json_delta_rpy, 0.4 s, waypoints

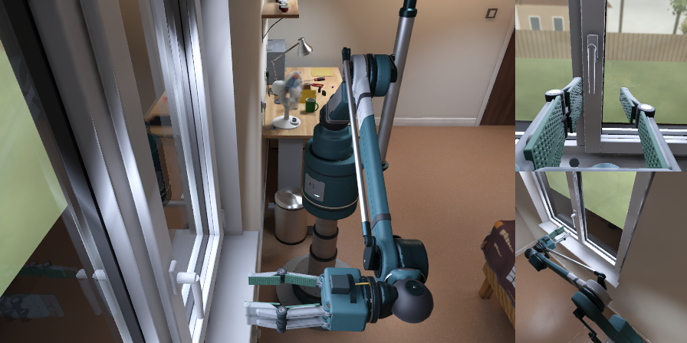R 980 549 1389, 71 -71 -1, -71 -71 1, 70. Camera 1288 915 2032, -54 -62 -57, -75 66 -2

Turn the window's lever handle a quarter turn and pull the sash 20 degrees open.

{"arm": {"position": {"x": 41.9, "y": -16.3, "z": 5.0}, "rotation": {"roll": -0.1, "pitch": -0.1, "yaw": 0.4}}}
